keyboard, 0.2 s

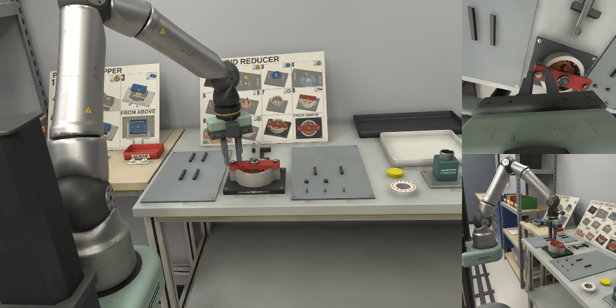R -39 451 1040, 0 100 0, 97 0 24, 23. Base. Camera 518, -4 39 92, 100 10 0

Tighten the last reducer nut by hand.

> a1
